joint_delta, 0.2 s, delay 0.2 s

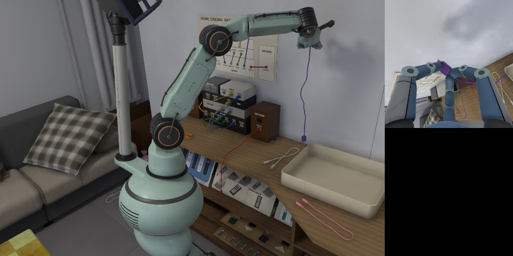R joints 34 22 63 56 58 112, 657 -220 569, 80 27 -53, -50 -16 -85, 13, tips 0 -24 145, 8 7 137, -8 7 136. Torso joints 277. Base. Camera -715 -868 923, 61 65 -45, 70 -71 -7

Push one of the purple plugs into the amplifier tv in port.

R500500500500500500487t500519490i490492492m510491492 B492536500
